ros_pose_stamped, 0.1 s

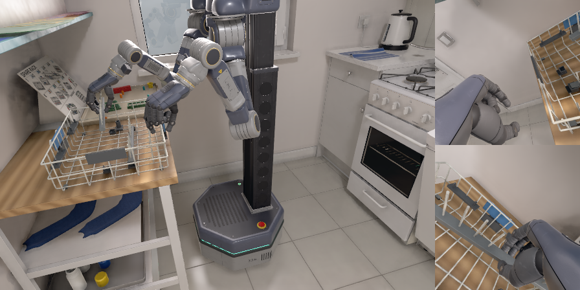R 545 98 970, 16 1 -99, 98 15 16, 14, tips 16 35 123, 21 63 125, 4 64 124, -13 63 121, -28 62 110. L 344 421 1007, 17 0 -98, -95 -26 -17, 17, tips 15 -24 124, 15 -69 125, 6 -43 75, -10 -41 66, -21 -40 59. Base. Camera 339 1112 1328, -19 -85 -50, -97 25 -6
right_pose: {position: {x: 0.5452, y: 0.0977, z: 0.9696}, orientation: {x: 0.649, y: 0.757, z: 0.056, w: 0.056}}
right_gripper: {position: 0.0136}
right_thumb: {thumb_x: 0.0162, thumb_y: 0.0348, thumb_z: 0.1227}
right_index: {index_x: 0.0211, index_y: 0.0632, index_z: 0.1249}
right_middle: {middle_x: 0.0044, middle_y: 0.0635, middle_z: 0.1243}
right_ring: {ring_x: -0.0129, ring_y: 0.0628, ring_z: 0.1215}
right_little: {little_x: -0.0275, little_y: 0.0615, little_z: 0.1095}
left_pose: {position: {x: 0.3441, y: 0.4212, z: 1.0072}, orientation: {x: -0.790, y: 0.607, z: -0.069, w: 0.052}}
left_gripper: {position: 0.0170}
left_thumb: {thumb_x: 0.0150, thumb_y: -0.0242, thumb_z: 0.1241}
left_index: {index_x: 0.0151, index_y: -0.0691, index_z: 0.1250}
left_middle: {middle_x: 0.0059, middle_y: -0.0433, middle_z: 0.0745}
left_ring: {ring_x: -0.0100, ring_y: -0.0405, ring_z: 0.0664}
left_little: {little_x: -0.0210, little_y: -0.0395, little_z: 0.0595}
base: {forward: 0.0000, left: 0.0000, turn_left: 0.000}

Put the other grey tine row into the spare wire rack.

right_pose: {position: {x: 0.5445, y: 0.1320, z: 0.9572}, orientation: {x: 0.678, y: 0.730, z: 0.064, w: 0.062}}
right_gripper: {position: 0.0000}
right_thumb: {thumb_x: 0.0163, thumb_y: 0.0466, thumb_z: 0.1187}
right_index: {index_x: 0.0206, index_y: 0.0558, index_z: 0.1225}
right_middle: {middle_x: 0.0044, middle_y: 0.0618, middle_z: 0.1237}
right_ring: {ring_x: -0.0126, ring_y: 0.0616, ring_z: 0.1216}
right_little: {little_x: -0.0274, little_y: 0.0615, little_z: 0.1095}
left_thumb: {thumb_x: 0.0148, thumb_y: -0.0241, thumb_z: 0.1239}
left_index: {index_x: 0.0151, index_y: -0.0692, index_z: 0.1250}
left_middle: {middle_x: 0.0059, middle_y: -0.0441, middle_z: 0.0753}
left_ring: {ring_x: -0.0100, ring_y: -0.0406, ring_z: 0.0663}
left_little: {little_x: -0.0209, little_y: -0.0395, little_z: 0.0595}
base: {forward: 0.0001, left: 0.0001, turn_left: 0.000}
